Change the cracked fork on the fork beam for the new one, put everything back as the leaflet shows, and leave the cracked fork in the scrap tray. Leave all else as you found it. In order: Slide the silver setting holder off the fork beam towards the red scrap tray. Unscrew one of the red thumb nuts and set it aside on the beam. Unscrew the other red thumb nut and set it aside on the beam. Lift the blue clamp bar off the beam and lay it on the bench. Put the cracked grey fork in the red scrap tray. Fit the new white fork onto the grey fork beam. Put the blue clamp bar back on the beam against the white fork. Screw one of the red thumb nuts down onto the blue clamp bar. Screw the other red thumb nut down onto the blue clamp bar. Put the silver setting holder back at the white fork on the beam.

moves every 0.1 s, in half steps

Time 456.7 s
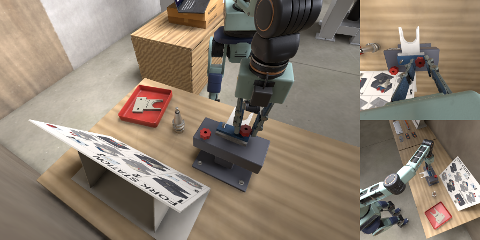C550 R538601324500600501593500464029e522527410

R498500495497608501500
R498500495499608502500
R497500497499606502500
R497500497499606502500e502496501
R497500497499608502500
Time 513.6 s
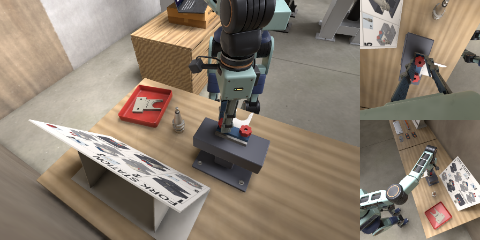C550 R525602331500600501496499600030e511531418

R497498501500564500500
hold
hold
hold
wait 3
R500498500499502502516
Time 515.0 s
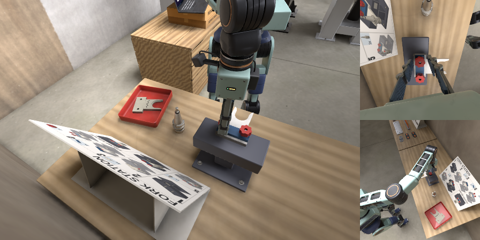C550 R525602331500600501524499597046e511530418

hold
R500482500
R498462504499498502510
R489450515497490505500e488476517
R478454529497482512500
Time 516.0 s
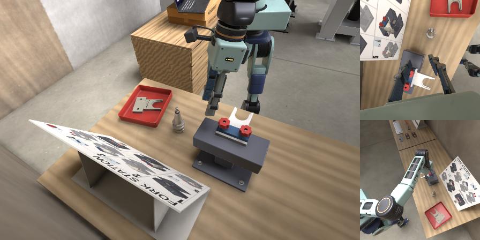C550 R514596345481598491491508599056e500521434

R463524547496470518500
R464522545496472518500e468496556
R464522545495472520500
R464524545495470520500
R464524545496470518500
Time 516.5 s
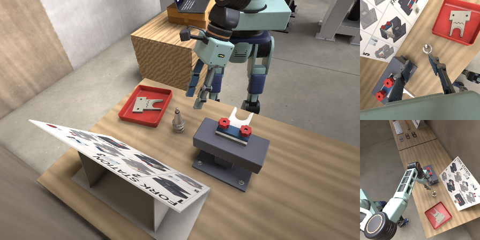C550 R505602356468593480465509593056e492518450

R464522545496472518500
R464522545495472520500
R466522546493470519500e480500568
R466522546494470517500e481506570
R467522544496472518500e484504568
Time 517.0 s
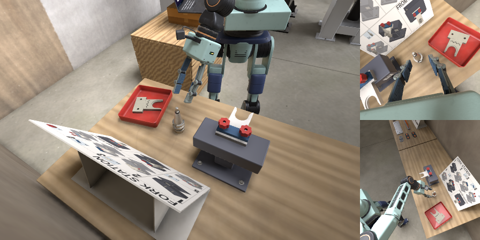C550 R494608370460584463438504578056e486517468

R468522540496474518500
R476518533496480514500
R483512523498486508500
R491506511500492504500
hold
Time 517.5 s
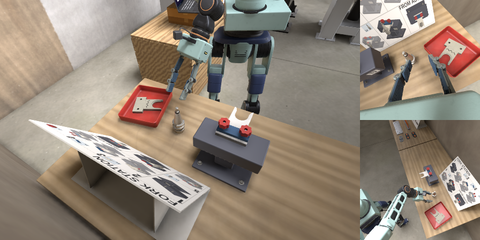C550 R489612376458579455427500568056e485517479

hold
hold
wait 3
R509500491
R518500480
R528500469e500512462
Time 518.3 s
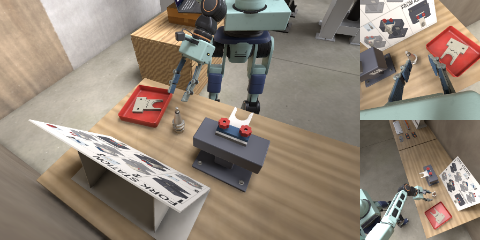C550 R491612374458579455427499568056e485517476

R530500463
R527500466498502499500
R522500475
R512500488
hold
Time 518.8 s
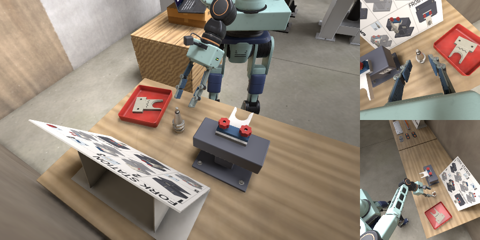C550 R497612367458579456428500569056e486519467

hold
hold
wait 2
R493512490
R486526483e494524489
R480538477e494532484
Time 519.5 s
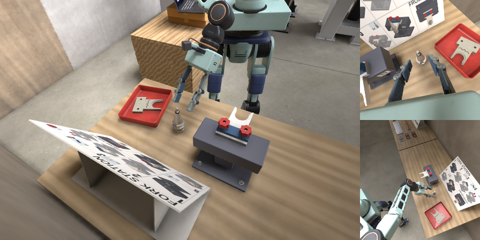C550 R496614365458579455427500569056e485522466

R478540477e494534484
R480538477e497530483
R481536480e498526486
R482530483e497528488
R487526485
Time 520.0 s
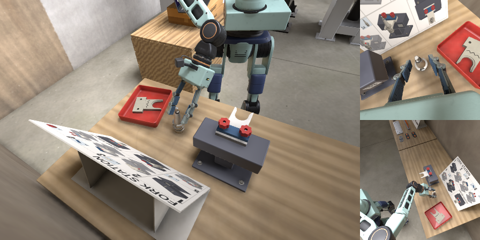C550 R490624359458579456428500569056e484530461

R493514490
hold
hold
R499500502500500500463
hold
hold
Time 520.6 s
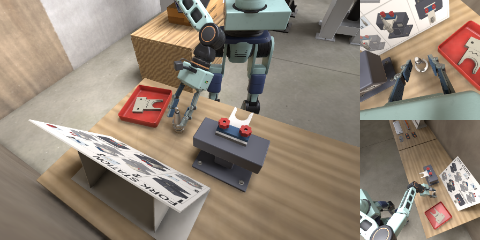C550 R489626358458579455427500569053e484531460

hold
hold
hold
hold
hold
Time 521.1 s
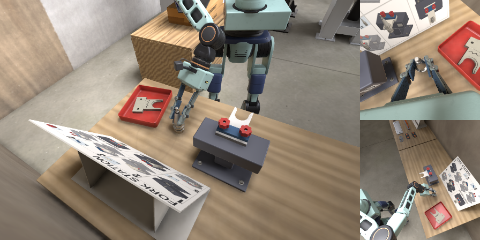C550 R489626358458579456427500569029e484531460

R500482500
R502462501
R512440503500498500500e505462513
R529434513500496500500
R557446524499494502500
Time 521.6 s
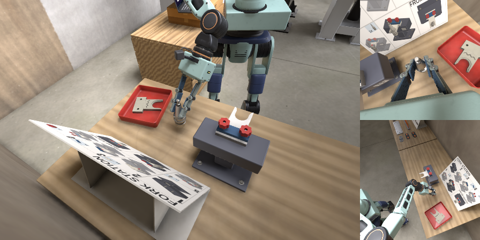C550 R492616359459579455427500568029e485524463

R581464535499490502500e507472508
R594476539500488500500e505486504
R596482540500490500500
R601482529500488500500e513484475
R605480515500486500500e518486462
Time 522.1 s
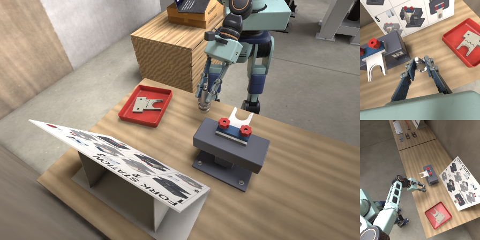C550 R516609368463579451420500560029e487518462

R604478495500488500500e521490444
R599476475500488500500e530494430
R593476457500488500500e534494425
R581476449498488499500e536496431
R561480453498490499500e528498449
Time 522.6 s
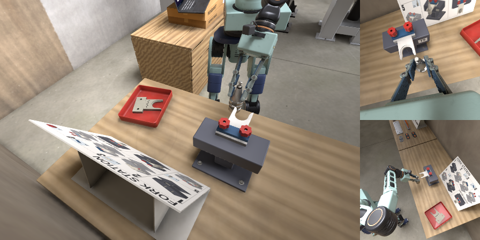C550 R541604361468579448414499551029e495516444

R540486466498494499500
R519490482498496499500
hold
hold
hold
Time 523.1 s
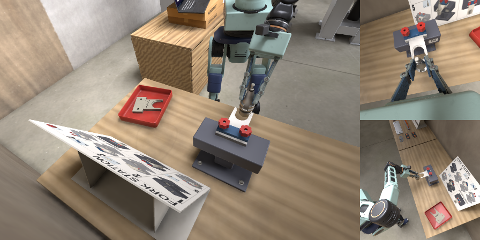C550 R547602356470579446412500548029e498516439

hold
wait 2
R496498494
R491496487
R488496483
R488496483500500500500
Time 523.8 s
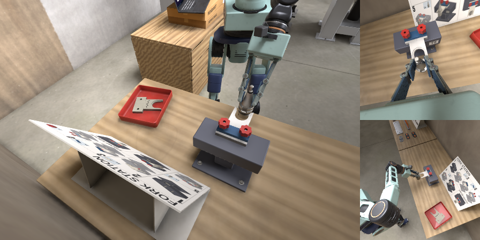C550 R545602354470579446412500548029e498516439

R489498482
R490498482e499508497
R490496482
R491496485
R495496491
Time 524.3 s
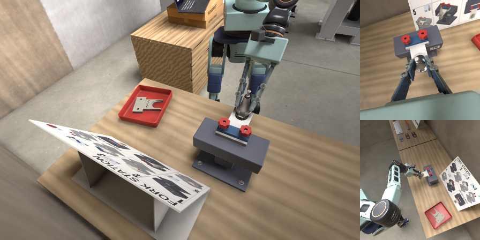C550 R542602348470579446412500548029e498517439

hold
hold
hold
R495498491
R490498482
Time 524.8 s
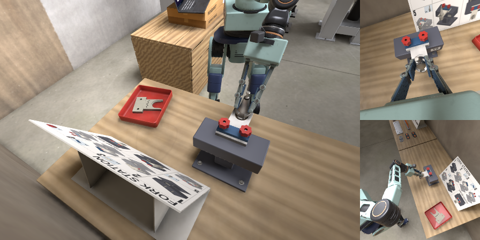C550 R541602347470579446412500548029e498517438

R489498480
R491498485
R495496491
hold
hold
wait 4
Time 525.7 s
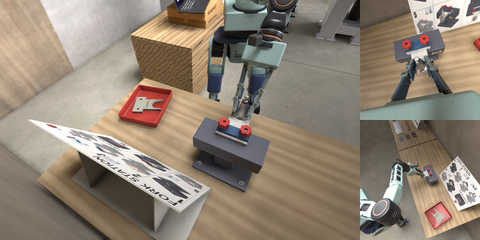C550 R540602344471579447412500548029e498517438

R498498499500500500531
hold
hold
hold
hold
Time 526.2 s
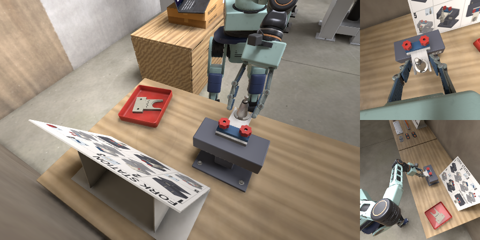C550 R539602344471579446412500548060e498517438

hold
R504492506e498500504
R510476518e497488512
R515452529e499468522
R520426538e506448529
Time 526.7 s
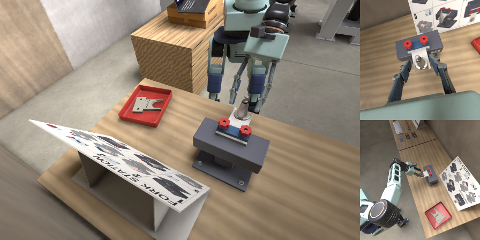C550 R541597347471579446412500548060e498514440

R518406533e508444535
R511398520e510446535
R505408509e511456529
R502430501e509470519
R501456498
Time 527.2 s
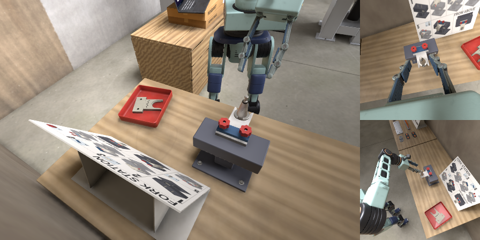C550 R544574352471579446412500548060e500502449

R498482499
hold
hold
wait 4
R501500498
hold
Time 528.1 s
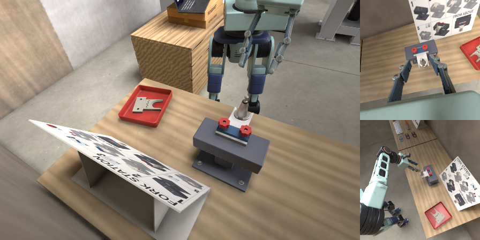C550 R544570352471579446412500548060e501501449

hold
hold
hold
hold
hold
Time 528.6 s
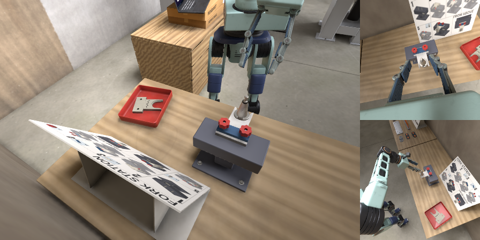C550 R544570352471579446412500548060e501501449

hold
hold
hold
hold
hold
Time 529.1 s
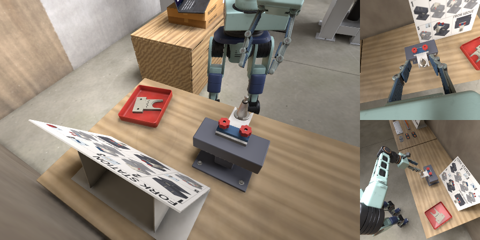C550 R544570352471579446412500548060e501501449

done
